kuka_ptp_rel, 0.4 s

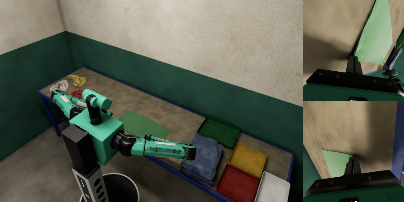R joints 81 61 -121 141 19 -73 10, 421 -245 23, 56 0 -83, -83 0 -56, 3. L joints 69 78 -104 126 88 -27 -123, 425 245 22, 23 -63 -74, 25 -70 67, 3. Torso joints 615. Base. Camera -572 -878 1470, 64 44 -63, 56 -83 0

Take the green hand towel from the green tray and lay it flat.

R: PTP_REL {A1 1.01, A2 0.92, A3 0.08, A4 0.03, A5 2.83, A6 1.14, A7 -1.77}
R: GRIP(11.1)
L: PTP_REL {A1 0.43, A2 0.08, A3 0.13, A4 0.48, A5 -1.73, A6 -1.42, A7 2.01}
L: GRIP(17.7)
